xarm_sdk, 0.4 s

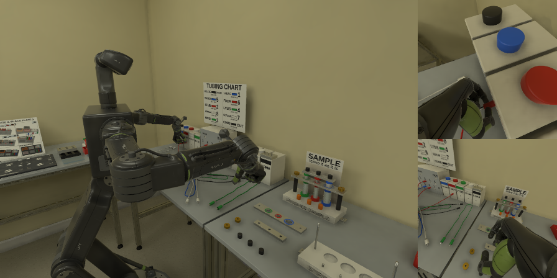R 424 -378 1070, -11 43 -90, 97 26 0, 17, tips 17 25 106, 17 69 108, 7 44 74, -10 41 66, -21 39 60. L 533 650 896, 47 -26 -84, 26 -87 42, 2, tips 18 -34 106, 18 -56 108, 7 -45 63, -10 -43 56, -22 -42 51. Base. Camera 26 -1007 1445, 38 88 -28, 92 -40 -1
right.set_servo_cartesian([424.2, -378.3, 1070.1, -180.0, -26.2, 104.8])
right.set_gripper_position(148)
right.move_thumb(17.2, 24.8, 106.3)
right.move_index(16.9, 69.5, 107.8)
right.move_middle(6.6, 43.6, 74.2)
right.move_ring(-10.0, 40.5, 65.7)
right.move_little(-21.1, 38.8, 59.8)
left.set_servo_cartesian([533.4, 650.2, 895.9, 153.5, -19.9, 26.6])
left.set_gripper_position(14)
left.move_thumb(17.7, -34.2, 106.1)
left.move_index(18.5, -56.4, 108.1)
left.move_middle(6.6, -45.1, 62.9)
left.move_ring(-10.2, -42.8, 56.1)
left.move_little(-21.9, -41.8, 51.0)
base.move(0.0, 0.0, 0.0)

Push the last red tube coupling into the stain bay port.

right.set_servo_cartesian([424.1, -378.3, 1070.1, -180.0, -26.3, 104.8])
right.set_gripper_position(151)
right.move_thumb(16.9, 24.4, 106.8)
right.move_index(17.1, 70.2, 107.3)
right.move_middle(6.6, 43.6, 74.3)
right.move_ring(-10.0, 40.5, 64.8)
right.move_little(-20.8, 38.7, 59.9)
left.set_servo_cartesian([532.1, 650.2, 896.2, 153.6, -20.0, 26.6])
left.set_gripper_position(0)
left.move_thumb(19.4, -50.0, 97.0)
left.move_index(22.4, -39.7, 97.0)
left.move_middle(6.7, -44.3, 63.6)
left.move_ring(-10.6, -42.4, 55.7)
left.move_little(-21.5, -41.8, 50.9)
base.move(0.1, 0.0, 0.0)
